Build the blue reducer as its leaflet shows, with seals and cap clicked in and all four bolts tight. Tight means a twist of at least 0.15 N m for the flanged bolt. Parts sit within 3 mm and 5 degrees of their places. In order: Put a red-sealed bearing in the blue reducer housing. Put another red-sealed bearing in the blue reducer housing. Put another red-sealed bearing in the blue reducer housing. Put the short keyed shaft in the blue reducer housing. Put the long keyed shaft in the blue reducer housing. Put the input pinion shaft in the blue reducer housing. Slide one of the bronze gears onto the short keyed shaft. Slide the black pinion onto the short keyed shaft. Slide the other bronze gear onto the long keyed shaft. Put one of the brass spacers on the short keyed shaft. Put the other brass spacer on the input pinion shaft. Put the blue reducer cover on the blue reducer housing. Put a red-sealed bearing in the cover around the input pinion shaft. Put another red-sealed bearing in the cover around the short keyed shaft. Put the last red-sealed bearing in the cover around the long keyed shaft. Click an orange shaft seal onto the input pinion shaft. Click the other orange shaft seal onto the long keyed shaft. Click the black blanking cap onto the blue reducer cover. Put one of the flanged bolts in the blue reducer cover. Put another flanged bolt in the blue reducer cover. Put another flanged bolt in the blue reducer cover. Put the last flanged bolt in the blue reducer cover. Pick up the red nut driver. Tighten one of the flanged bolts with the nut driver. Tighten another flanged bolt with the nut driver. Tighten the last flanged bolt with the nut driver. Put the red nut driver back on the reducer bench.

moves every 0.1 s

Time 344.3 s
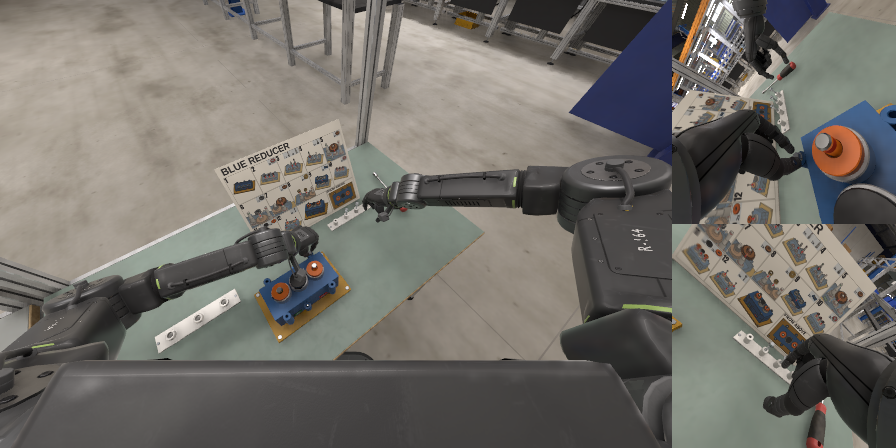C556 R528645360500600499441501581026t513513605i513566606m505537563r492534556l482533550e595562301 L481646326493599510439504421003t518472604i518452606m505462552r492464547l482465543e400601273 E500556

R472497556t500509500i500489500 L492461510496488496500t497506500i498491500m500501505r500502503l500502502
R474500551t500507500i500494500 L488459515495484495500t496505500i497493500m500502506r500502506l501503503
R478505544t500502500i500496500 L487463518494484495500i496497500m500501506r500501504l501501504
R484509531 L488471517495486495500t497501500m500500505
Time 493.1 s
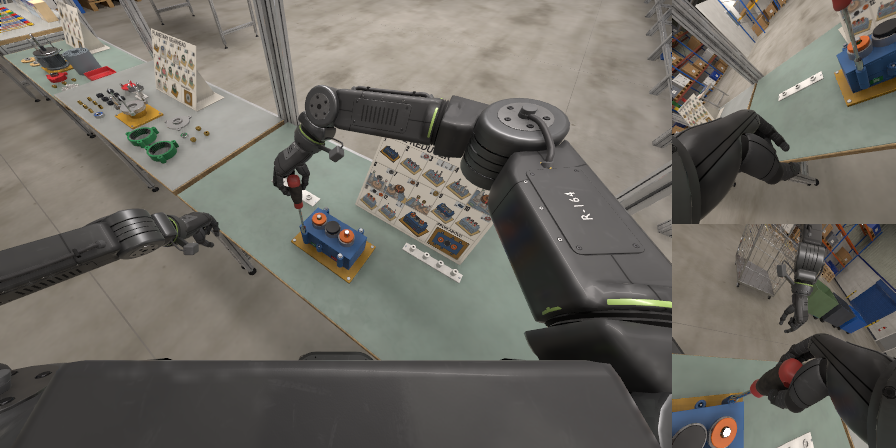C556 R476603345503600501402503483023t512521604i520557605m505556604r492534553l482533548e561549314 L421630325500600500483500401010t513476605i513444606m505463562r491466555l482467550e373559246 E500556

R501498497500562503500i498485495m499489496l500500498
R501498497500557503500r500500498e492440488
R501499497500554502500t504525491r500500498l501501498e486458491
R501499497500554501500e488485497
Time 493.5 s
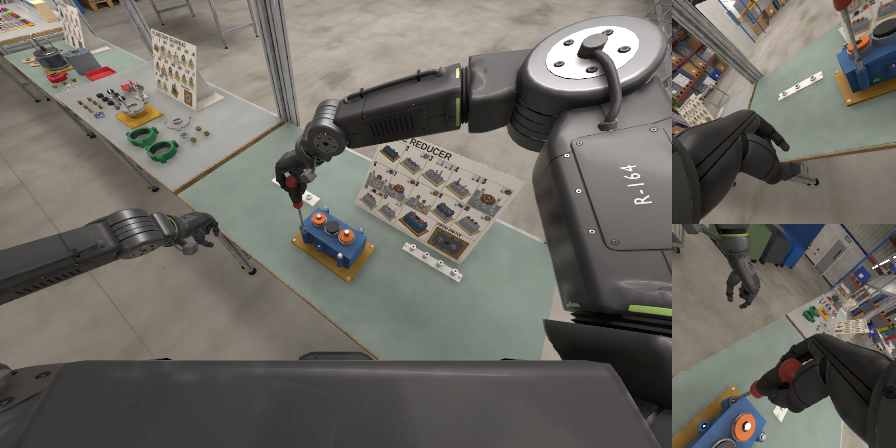C556 R476603345501600499413501548023t512521604i519557605m504556604r492533551l482534546e562530311 L420630325500600500483500401010t513476605i513444606m505463562r491466555l482467550e373559246 E500556

R501498498501556501500r500500498l500500498e486500501
R501498500502562501500
R501498501502568501500
R500498500502572500500t504524492i499485496m500491497r500501499l500501499
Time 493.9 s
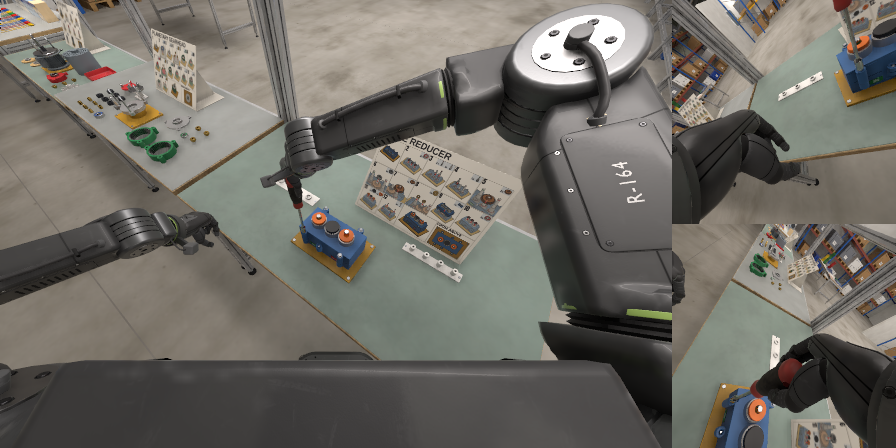C556 R476603345500600498462502592023t512521604i519557605m504555604r492533549l482534544e555530311 L420629325500600500483500401010t513476605i513444606m505463562r491466555l482467550e372559246 E500556

R500498498502567500500e453518502
R500498497502547499500
Rt503522493i498487496m500491497r500501499
Rt503520494m500492497
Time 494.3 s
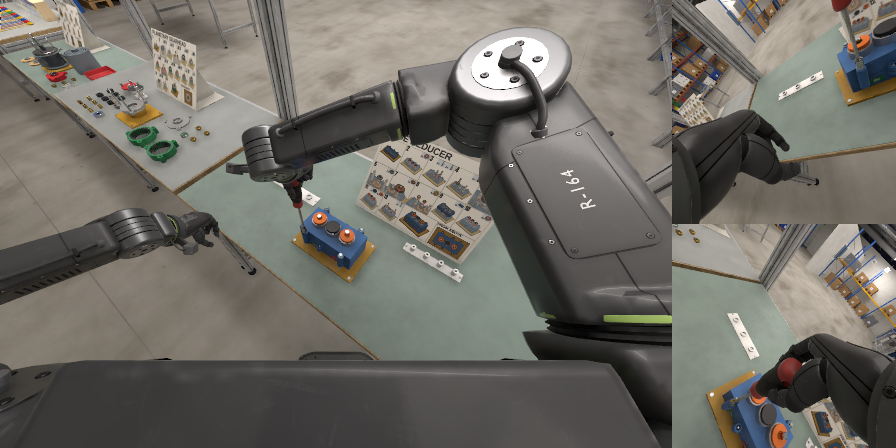C556 R476603345499600500520500598023t512521604i520557606m505556605r492535548l482535543e544534311 L421630325500600500483500401010t513476605i513444606m505463562r491466555l482467550e374559246 E500556

Rt503518495i498488497m500493498
Rt503517495i499489497m500494498r499501499
Rt503516496i499490497
R500499499500499500500t501507499i499495499m500497499e501504501
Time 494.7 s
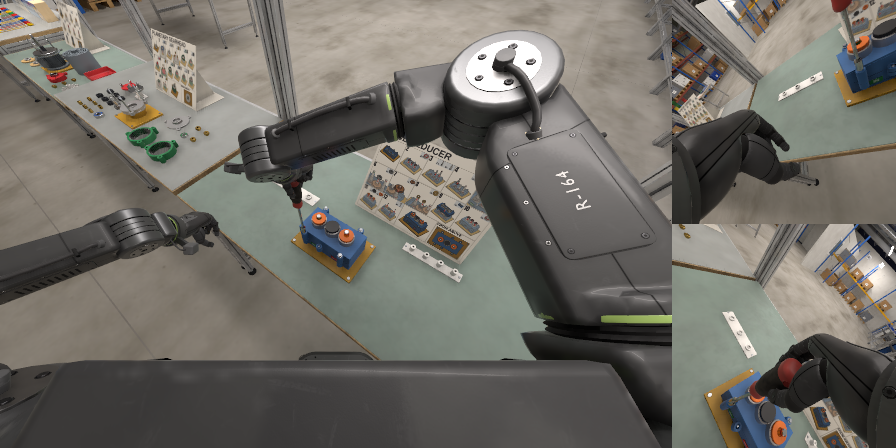C556 R476603344500600500522500598023t512521604i520557606m505556605r491536547l482535543e543534311 L421629325500600500483500401010t513476605i513444606m505463562r491466555l482467550e373559246 E500556

R501499499500497500500t499500500i499500500m500500499r501499500e504507502
R502499499500495500500t500499500i500501500m500501500e505506502
R502500499500494500500t500499500i500502500m500502500e506505502
R501500499500480500500t500499500i500502500m500502500e518506503
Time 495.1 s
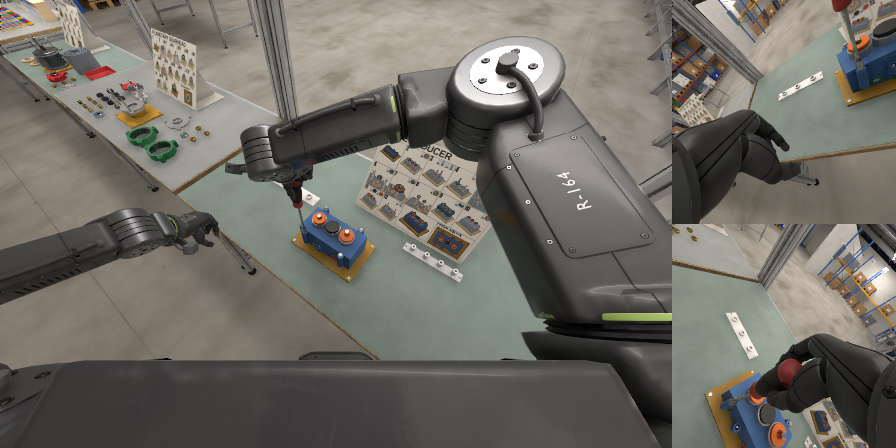C556 R476603345500600500518500598027t512518605i520559606m505557605r492535547l482535543e545536312 L421629325500600500483500401010t513476605i513444606m505463562r491466555l482467550e373559246 E500556

R501500498500460500500t500497500i500504500m500504500
R501499499500443500500t501495499i500505499m500506500r499500503l500500502
R502499498500434501500t501497500r499499503l500499503e548506501
R503499498500431501500r500499505l501498503
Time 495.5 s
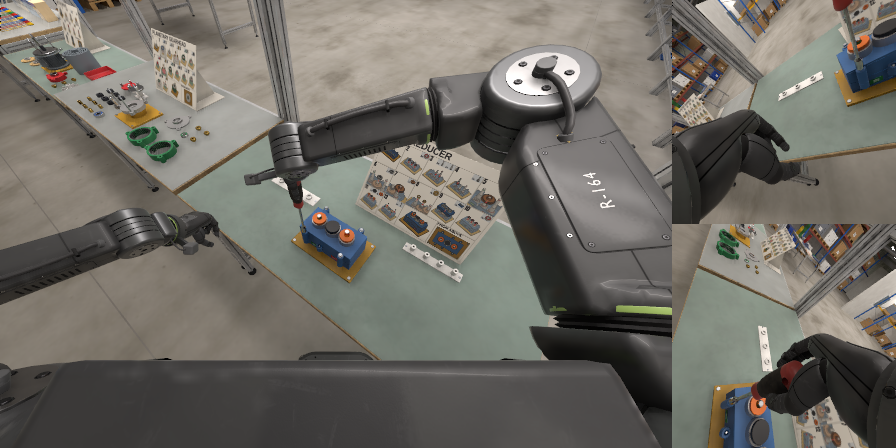C556 R476603345501600499466501594036t512514604i520564605m505563605r492534549l482534545e557537313 L421629325500600500483500401010t513476605i513444606m505463562r491466555l482467550e373559246 E500556

R502499498500430501500l500499504
R501498499500431502500
R500497501500434503500r500500502l500500503
R500498501500434503500
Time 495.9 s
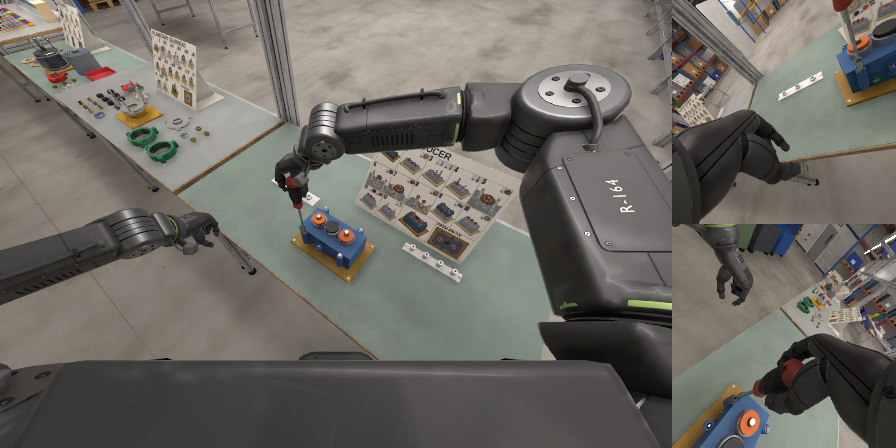C556 R476603344502600499410503544037t513514605i520564605m505564605r492533553l482533549e566543313 L420630325500600500483500401010t513476605i513444606m505463562r491466555l482467550e373559246 E500556

R500498501500433503500r500500502
R501499499499431503500e469538504
R501499498499430502500e450521504
R500499497499440503500t500505500i500495500m500495500e449505501
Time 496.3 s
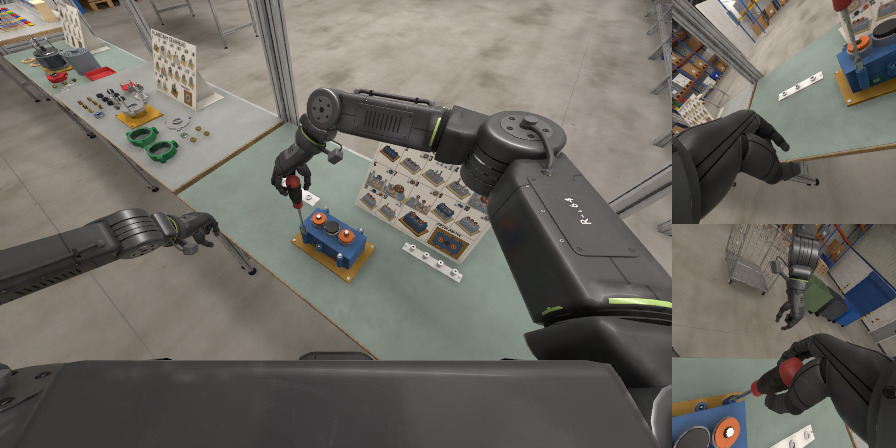C556 R476603345502600500405502470037t513514605i520564605m505564605r492533555l482533550e559555314 L420630325500600500483500401010t513476605i513444606m505463562r491466555l482467550e373559246 E500556

R499498497500459502500i500490500m500491500
R500497497500477501500t500505500i500496500m500496500e474493499
R502499498500488500500t500500499i500496500m500495500
R503499499500506500500t500507499i499498500m500499500e504492501
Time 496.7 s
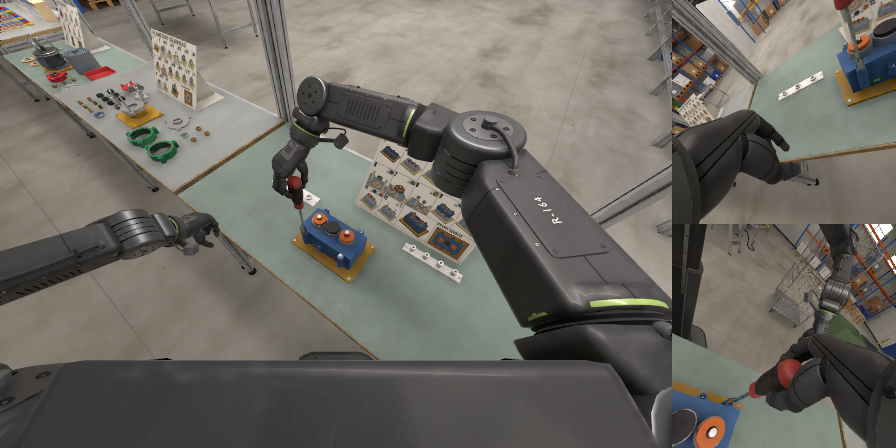C556 R476603344500600500422500437028t513517605i520559605m505558605r492533555l482533550e550554314 L421630325500600500483500401010t513476605i513444606m505463562r491466555l482467550e373559246 E500556

R502500499501531500500t501517496i499493498m500494498r499501498l500500498
R502499499501554499500t502526492i498489497m500490496r500500497
R502499498500568500500t503526491i499488496m500488495l501500498
R502498497500569501500i498486496m500487495r500500498l501501498
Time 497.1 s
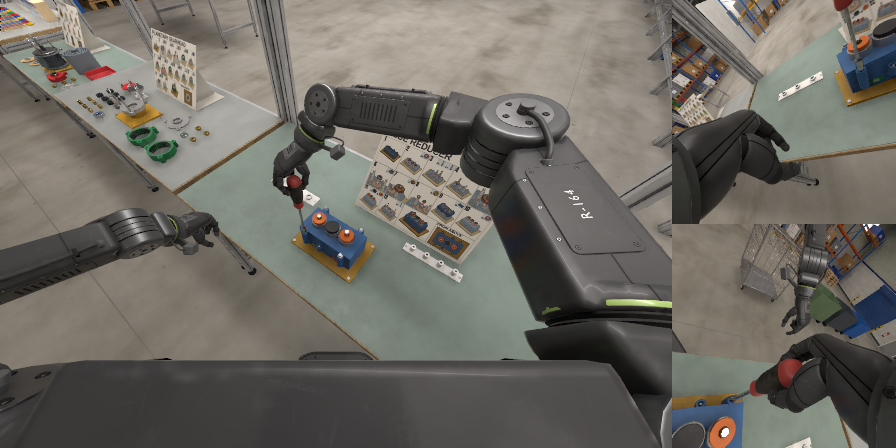C556 R476603345502600501402502478024t512521604i520558605m505557605r492534553l482533548e560548314 L421629325500600500483500401010t513476605i513444606m505463562r491466555l482467550e373559246 E500556

R501498497500564503500r500500498e508436489
R500498497500558503500r500500498l500500498
R501498497500553502500t503525491r500500498l500500498e465426479
R502499497500550501500e467450483
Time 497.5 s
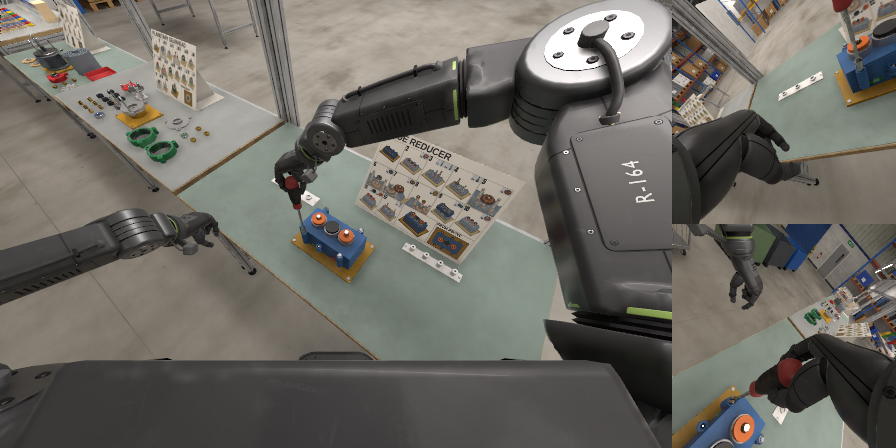C556 R476603345501600500411501546023t512521604i520557605m505557605r492534550l482534546e558526309 L420630325500600500483500401010t513476605i513444606m505463562r491466555l482467550e373559246 E500556

R502499498500548501500r500501498l500500498e479481493
R502499499501553501500e490510504
R502499500502561501500e488531512
R501498501502569501500r499501499l500501499
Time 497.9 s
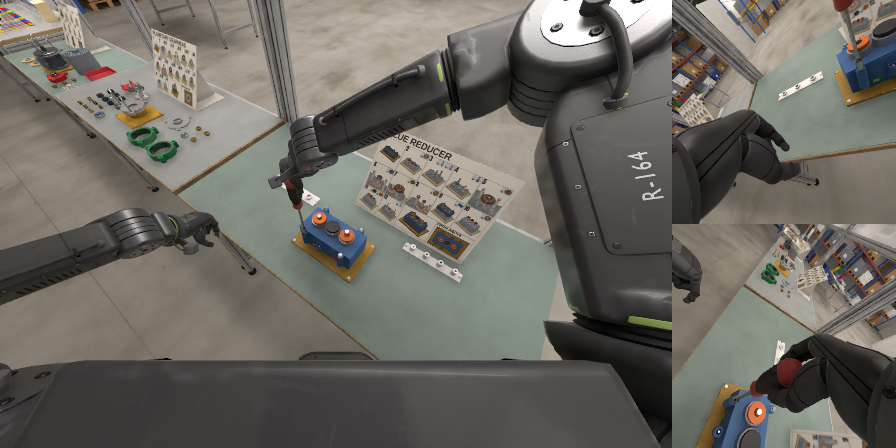C556 R476603345501600498451502587023t513521604i520557605m505557605r492535548l482534544e554524309 L421630325500600500483500401010t513476605i513444606m505463562r491466555l482467550e373559247 E500556

R500498500502573500500e462533508
R499498498502560500500e464531506
R499498496502538499500
hold
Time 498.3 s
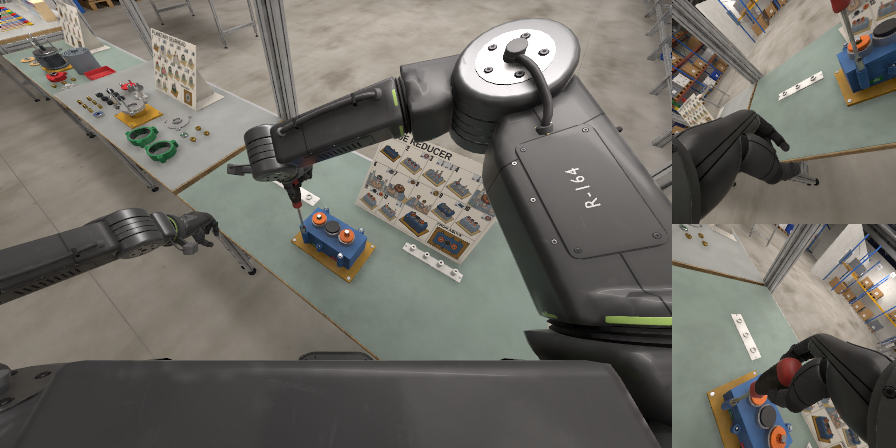C556 R476603345499600500517500598023t513521604i520557605m505556605r491535548l482535543e544533311 L421630325500600500483500401010t513476605i513444606m505463562r491466555l482467550e373559246 E500556

hold
R503499498500501500500
hold
Rt502518495i499490497m499492497r500501499
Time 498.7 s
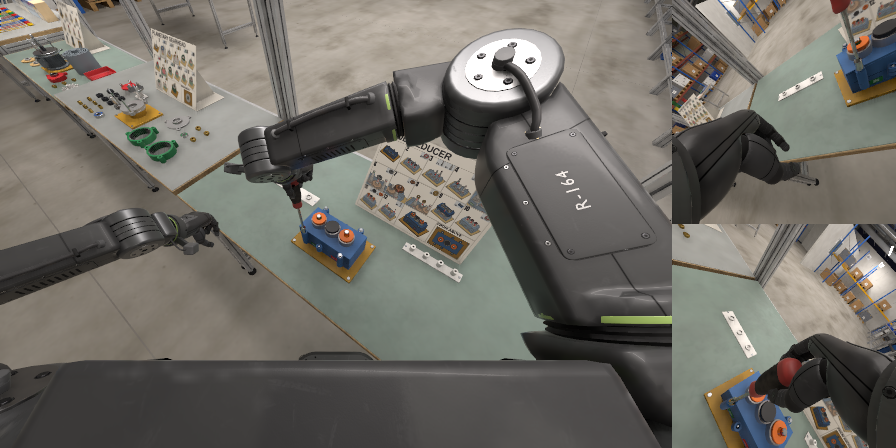C556 R476603344500600500522500597023t513521604i520557605m505556605r491535548l482535543e543534311 L421629325500600500483500401010t513476605i513444606m505463562r491466555l482467550e373559246 E500556

R500499499500498500500t500505499i500497499m500497499r500501500
R501499499500496500500t500499500i500501500m500501500r500499500e504506502
R501499499500494500500t500499500i500501500m501501500r500499500e507509503
R502499499500489500500t500499500i500502500m500502500
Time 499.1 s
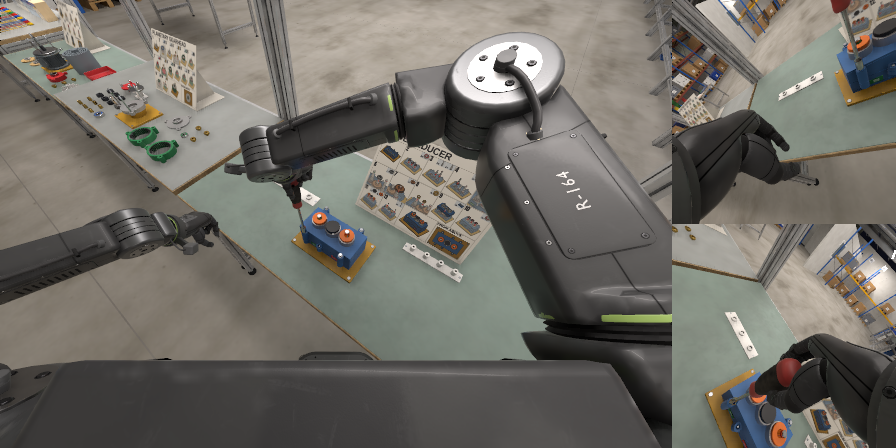C556 R476603345500600500519500598027t513519604i520559605m505558605r491535547l482535543e544535312 L421630325500600500483500401010t513476605i513444606m505463562r491466555l482467550e373559246 E500556

R502500499500472500500t500498500i500502500m500502500
R502500499500453500500t500494500i500506500m500506500r500500501l500500501
R502499499500439501500t500496500i500504500m500505500l500499503
R502499498500433501500r500499505e547505500
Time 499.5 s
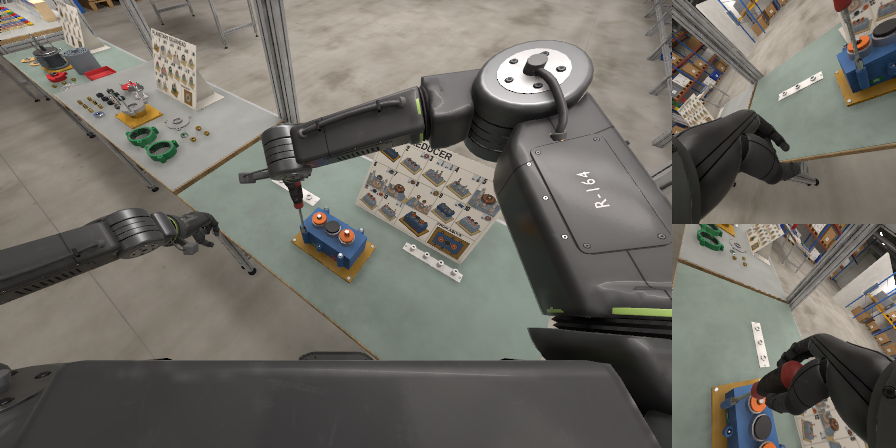C556 R476603345501600499477501597037t512514604i520564605m505563605r491535548l482534544e554537313 L421630325500600500483500401010t513476605i513444606m505463562r491466555l482467550e373559246 E500556

R502499498500432501500r500499504l501499504
R502499499500432501500l500500503
R501498500500434502500r500500502
R500497501500435503500l500500501
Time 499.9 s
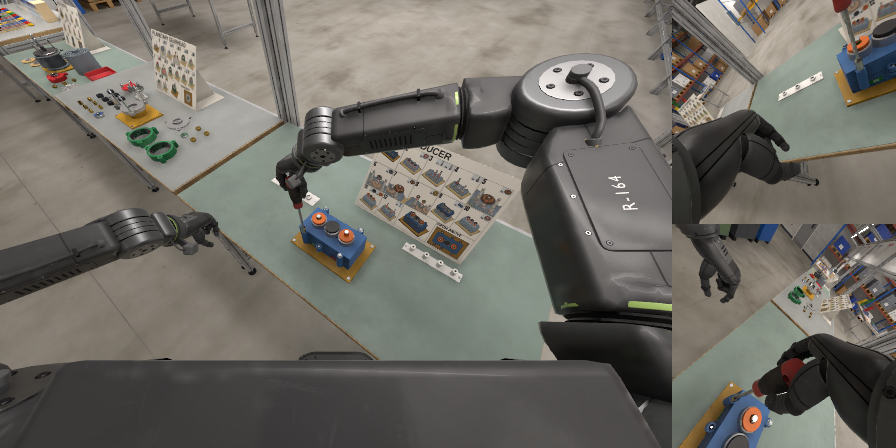C556 R476603344503600499416503554037t512514604i520564605m505564605r492534553l482534548e565540313 L420630325500600500483500401010t513476605i513444606m505463562r491466555l482467550e373559246 E500556

R500498501500435503500r500500502l500500501
R500498500500432503500
R501499498499430503500r500500502e464535504
R501499497499431502500t500502500i500499500m500499500l501499501e448520503
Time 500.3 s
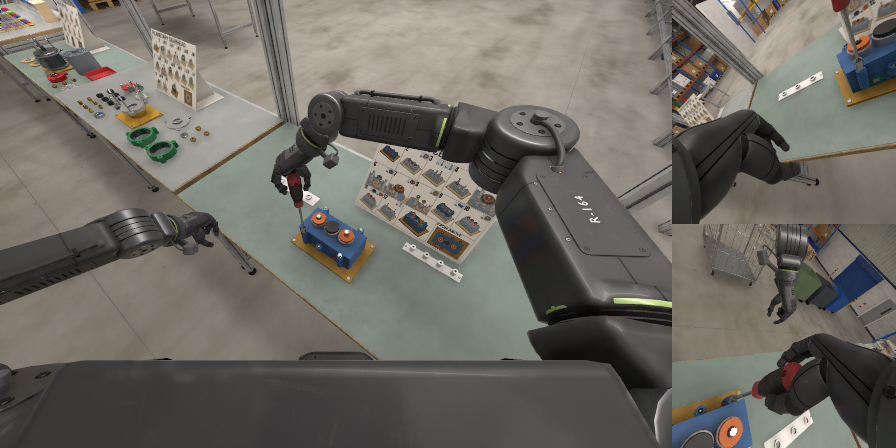C556 R476603345502600501401502483038t512514604i520564605m505564605r492534555l481534549e562554314 L420630325500600500483500401010t513476605i513444606m505463562r491466555l482467550e373559246 E500556

R500499497499445502500t500505500i500495500m500495500e451506500
R499498497499465502500
R500498498500482501500t500505500i500495500m500495500e478494499
R502498498500492500500t500499500i499500500m500495500
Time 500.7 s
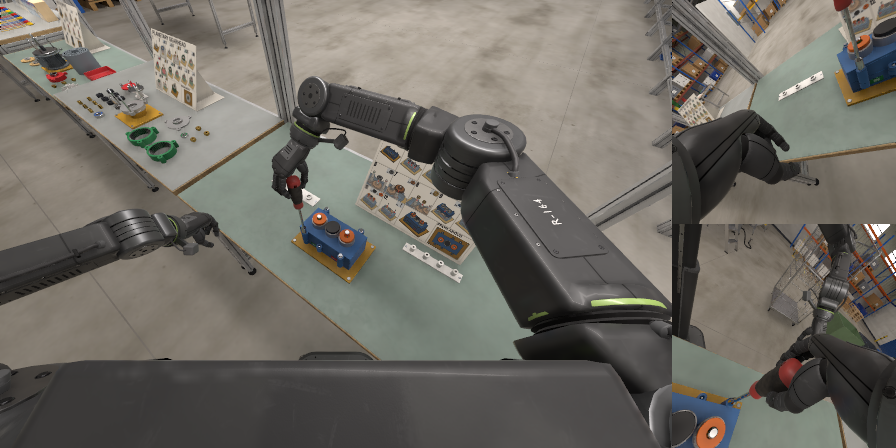C556 R476603344499600500421499438030t512517605i520560605m505560605r492534556l482533550e550555314 L421630325500600500483500401010t513476605i513444606m505463562r491466555l482467550e373559246 E500556

R503499499501513499500t500502500i499499500m500499500
R502499499501539499500t501513497i499494499m500496498r500500499l500500499
R502500499500559500500t502523494i499489498m500492497r500500497l500500498e549480499
R502499498500569501500t503527491i499487496m499488495l501500498
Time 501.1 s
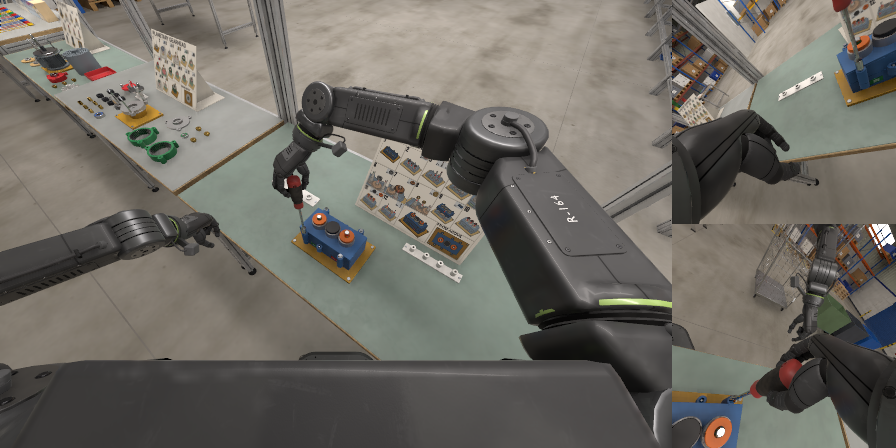C556 R476604345502600501406502465027t512519604i520559605m505558605r492534554l482533549e558552314 L421630325500600500483500401010t513476605i513444606m505463562r491466555l482467550e373559246 E500556

R502499497500568502500i499487496l501500498
R501498496500562502500t503526491i498486496m500487495r500500498l501500498e505436489
R501498497500557503500r500500498e490440488
R501499497500554502500r500500498l500500498e485459491
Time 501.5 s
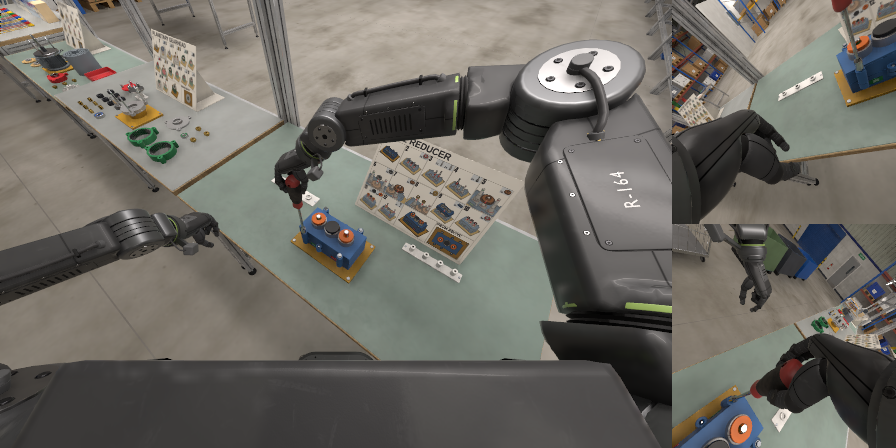C556 R476603345502600500407501536026t512520604i520559605m506558605r492534552l483533546e562533311 L420630325500600500483500401010t513476605i513444606m505463562r491466555l482467550e372559246 E500556

R501499497500553501500e489486497
R501498498501556501500r500500498l500500498e485502502
R501498500502563501500
R501498501502569501500e459502501
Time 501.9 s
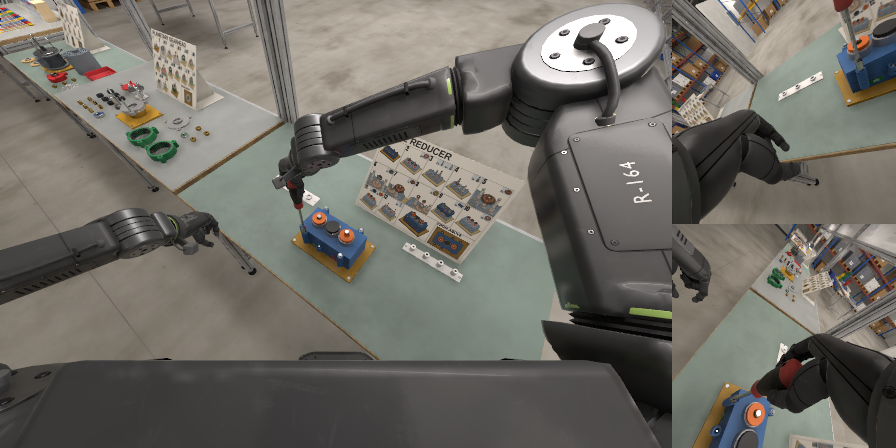C556 R476603344501600499446502584026t512520604i520559605m506558605r492533549l482533544e558530311 L421629325500600500483500401010t513476605i513444606m505463562r491466555l482467550e373559247 E500556

R500498500502573501500m499487496r500501498l500501499e450509501
R499498498502566500500e455519502
R500498497502545499500
R502499497501523499500
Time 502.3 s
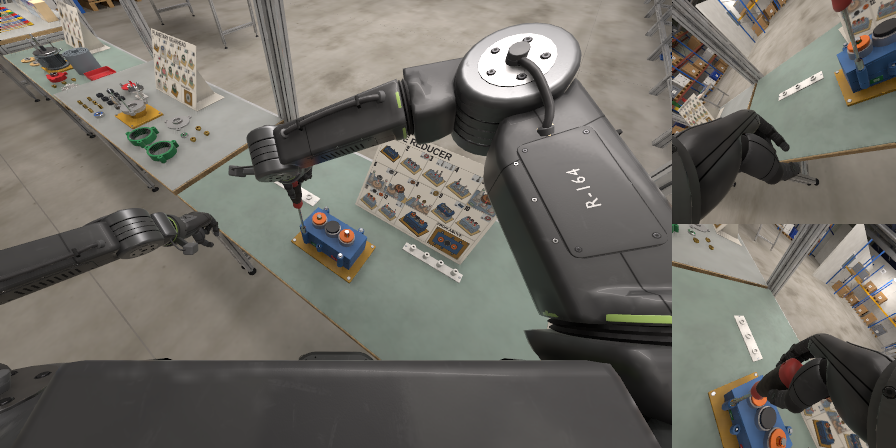C556 R476603345499600500515500599026t512520604i520559605m505558605r492534548l482534543e545534311 L421630325500600500483500401010t513476605i513444606m505463562r491466555l482467550e373559246 E500556

R503499498
hold
hold
R501499498500498500500t503523493i499488497m499489496r500501500l500501500e501504501
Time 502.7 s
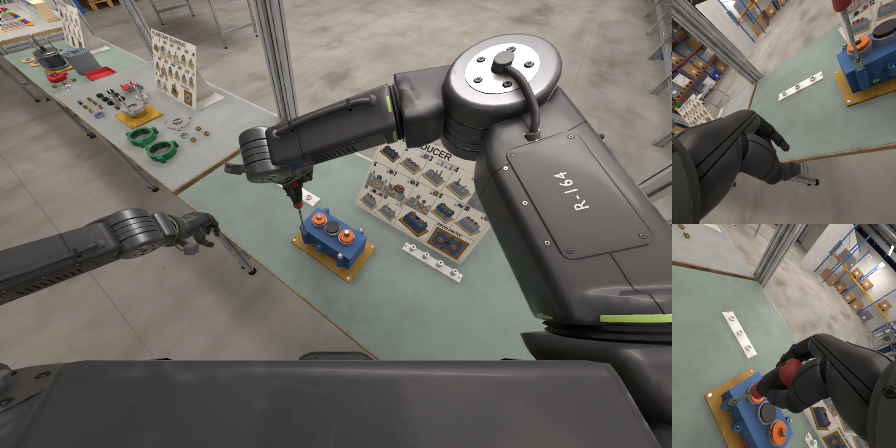C556 R476603345500600500522500597026t512520604i520559605m505558605r492534548l482534543e543535311 L421630325500600500483500401010t513476605i513444606m505463562r491466555l482467550e373559246 E500556

R500499499500496500500t501510498i500495499m500495499e504507502
R501499499500495500500t500499500i500501500m501500500r500499500l500499500
R502499499500491500500t500499500m500501500r500499500l500499500
R502499499500474500500t500499500i499502500m500502500e523505503
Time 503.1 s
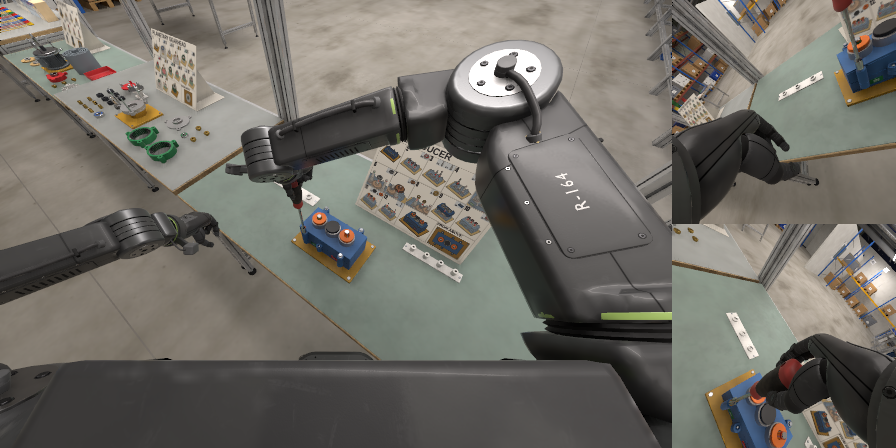C556 R476603345500600500518500598029t512518605i520560605m506559606r492534548l482534543e545536312 L421630325500600500483500401010t513476605i513444606m505463562r491466555l482467550e373559246 E500556

R501500499500455500500t500499500i500502500m500502500
R502500499500440500500t500496500i500504500m500504500
R502500498500433501500r500500502l501499502e548505500
R502499498500430501500t500498500i500501500r500501504l501499504
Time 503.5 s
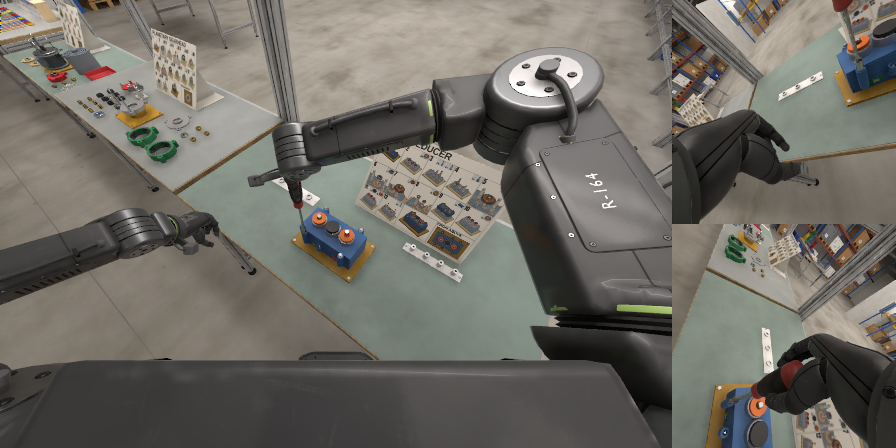C556 R476603345501600499461501592037t512514605i520564605m505563606r492534548l482533544e558538313 L421629325500600500483500401010t513476605i513444606m505463562r491466555l482467550e373559246 E500556

R502498498500430501500r500500504l500500503
R501498500500432502500l500500503
R500497501501434503500r500500502
R500498501500434503500
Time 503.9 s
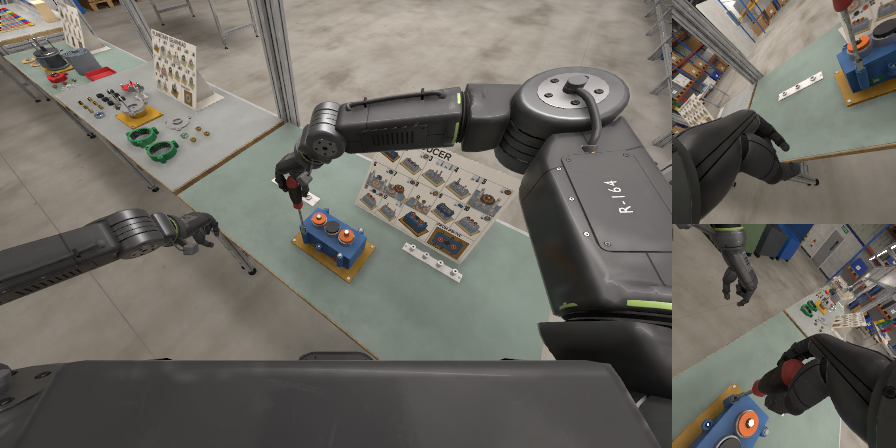C556 R476603344503600500408503539037t512514605i520564605m505564606r492534553l482533548e566543313 L420630325500600500483500401010t513476605i513444606m505463562r491466555l482467550e373559246 E500556

R500498500500432503500r500500502l500500502
R501499499499430502500e463535504
R500499498499431503500t500502500i500498500m500498500r499500502e448517503
R500498497499445503500t500505500i500495500m500494500e450502502
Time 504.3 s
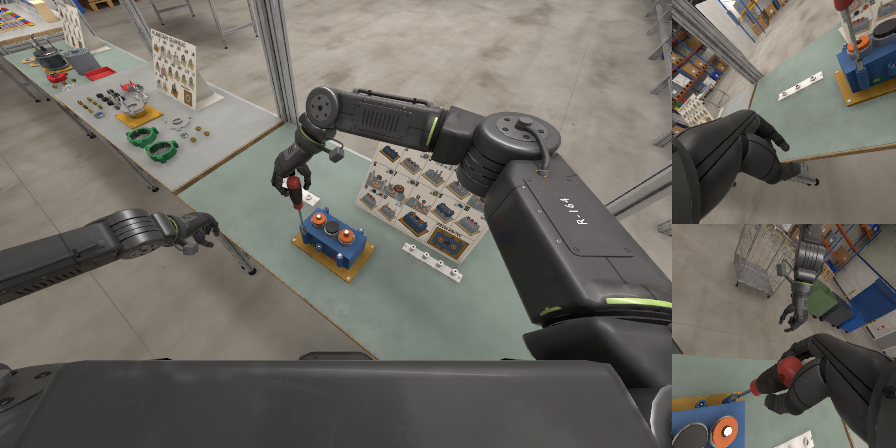C556 R476603345502600501407502464037t512514605i520563605m505563606r492534555l482533550e558555314 L420630325500600500483500401010t513476605i513444606m505463562r491466555l482467550e373559246 E500556

R499498496499465502500t500505500i500495500r500500501
R500498497500482501500t500505500i500495500m500494500e477494500
R502498498500492500500t500503499i500498499m500498499
R503499499500513499500t501513497i499493498m500495497r500500498l500500499
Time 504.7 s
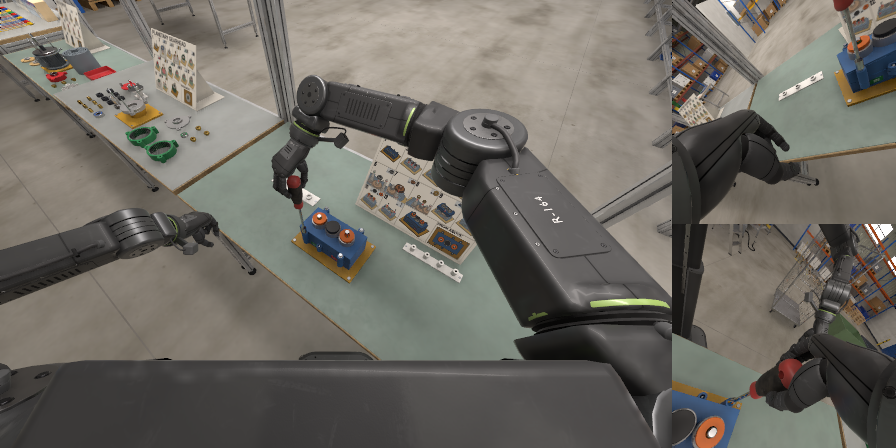C556 R476603344499600500422499437029t513517605i520560606m505557606r492534556l482533550e550554314 L421630325500600500483500401010t513476605i513444606m505463562r491466555l482467550e373559246 E500556

R502499499500539499500t502523493i499489497m500491496l501500498
R501499499501559500500t502526492i498486497m500490496r500500497e549476498
R502498498501569501500t503526491i498485496m499489496l501500498
R502498497500568502500r500500498l501500498
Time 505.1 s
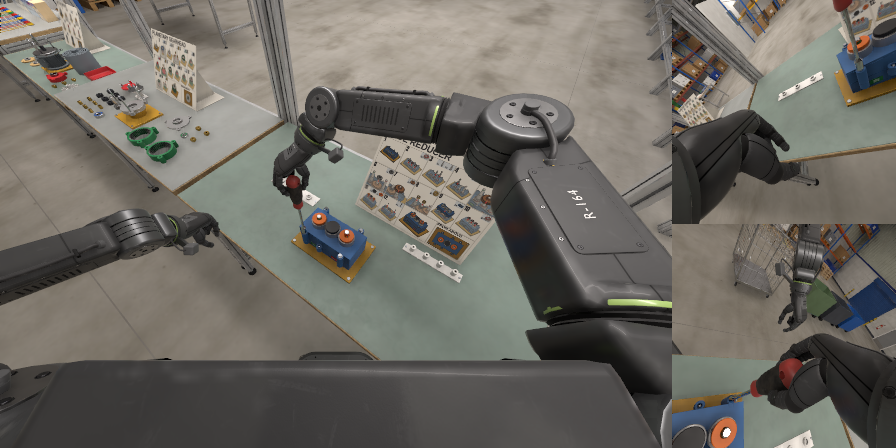C556 R476603345502600501401502484025t512520604i520559605m505556604r492534553l483533548e561547314 L421630325500600500483500401010t513476605i513444606m505463562r491466555l482467550e373559246 E500556

R501498497500562503500r500500498l500500498e499430487
R500499497500556502500r500500498l500500498e474422481
R502499498500552502500e463431479
R503499497500550501500r500500498l500501498e470458485
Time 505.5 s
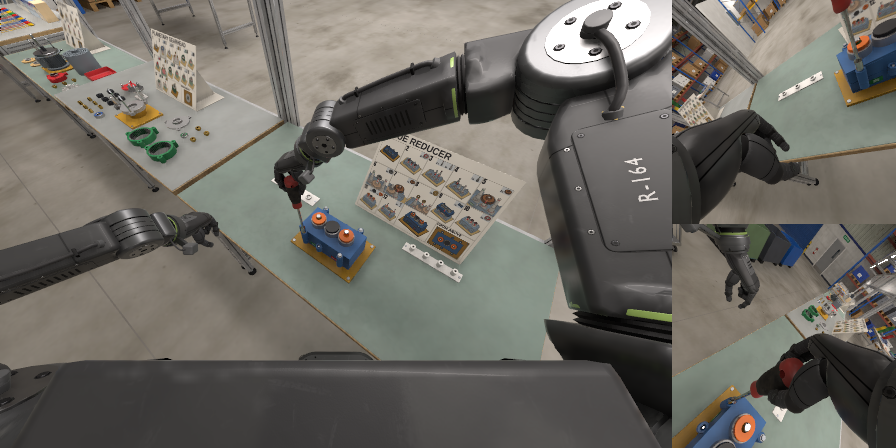C556 R476603345501600500413501549025t512520604i520560605m504555604r492534550l482533545e557524309 L420629325500600500483500401010t513476605i513444606m505463562r491466555l482467550e373559246 E500556

R503499498500549501500e484490496
R502499499501555501500e491519508
R502499501502564501500i498484496r500501498l500501499e485532512
R501498501502570500500
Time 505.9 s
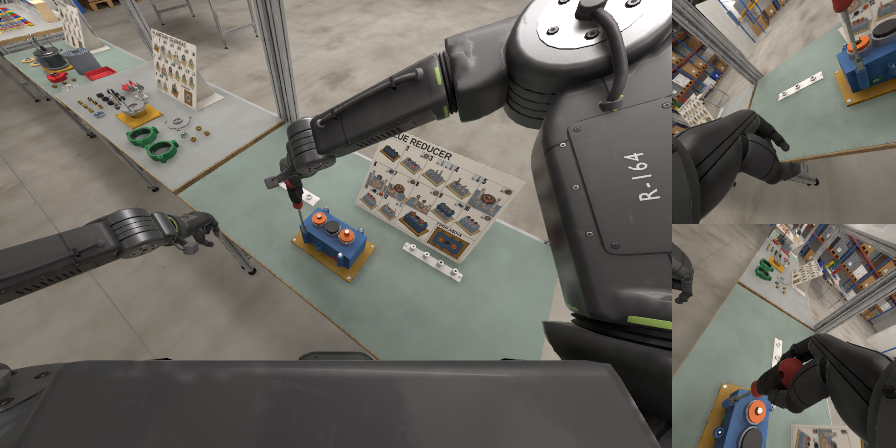C556 R476603345500600499448501585024t512520604i520559605m504555604r492534549l482534544e553524309 L421629325500600500483500401010t513476605i513444606m505463562r491466555l482467550e373559247 E500556

R500498499502571500500e461534508
R499498497501553500500
R500499496501531499500i498484495m501490497r499501499l500501499e482522504
R502499497e491512502
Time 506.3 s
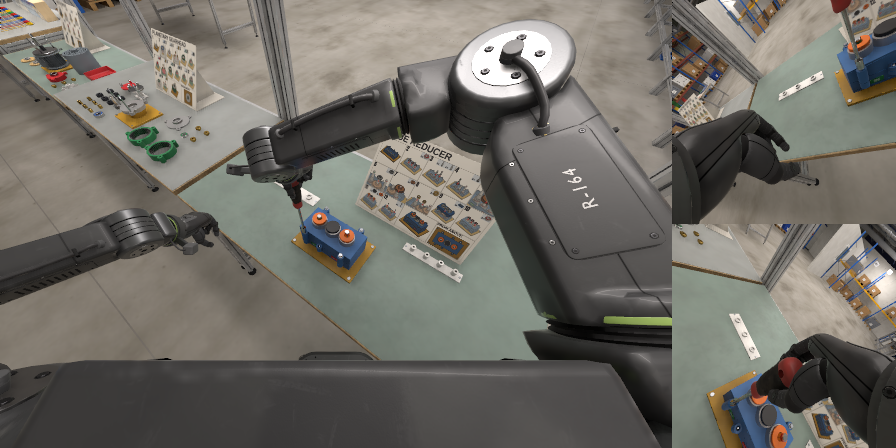C556 R476603345499600500519500598024t512521604i520560606m505555604r492535547l482535543e544533311 L421630325500600500483500401010t513476605i513444606m505463562r491466555l482467550e373559246 E500556

Rt503522493i498485496m500491497e496506501
Rt503517495i498488497m500494498r500501500
hold
R500499499500499500500t502510498i499493499m500497499
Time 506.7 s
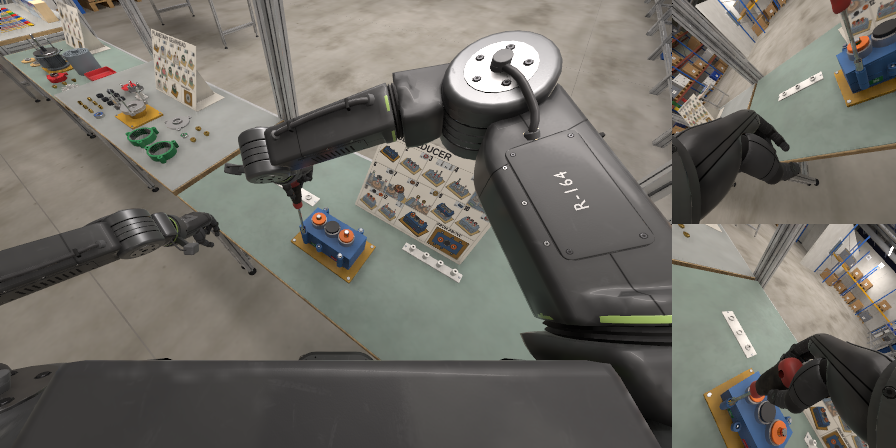C556 R476603345500600500522500597025t512520604i520560606m505555605r492536547l482535542e543534311 L421630325500600500483500401010t513476605i513444606m505463562r491466555l482467550e373559246 E500556

R500499499500497500500t500501500i500499500m500499500r500499500
R501499499500496500500t499500500i500501500m500501500e506507502
R502499498500495501500t500499500i500501500m500502500e508510503
R502500499500485501500t500499500i500502500m500502500
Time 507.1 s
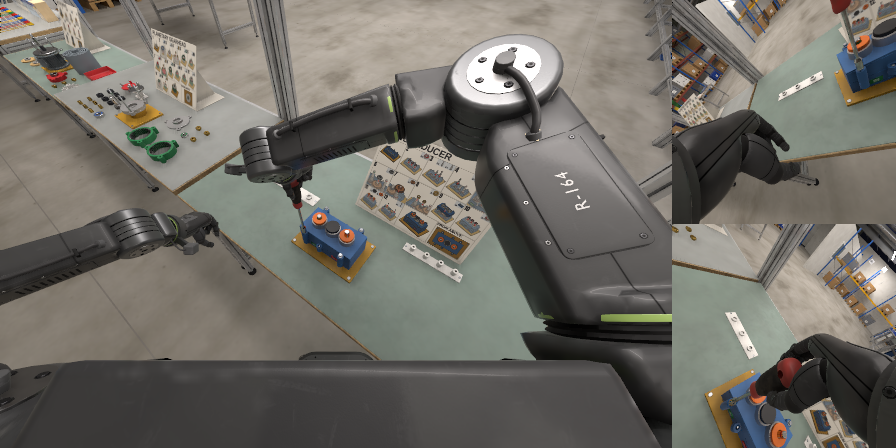C556 R476603345500600500519500598029t512518604i520561606m505557605r492535547l482535542e544535312 L421630325500600500483500401010t513476605i513444606m505463562r491466555l482467550e373559246 E500556

R502500499500466500500t500498500i500502500m500503500
R501500499500448500500t500495500i500505500m500506500r500500502l500500502
R502499498500436500500t500497500i500503500r500499503l500499502e547502501
R502499498500432501500i500500499r500499506l501498505
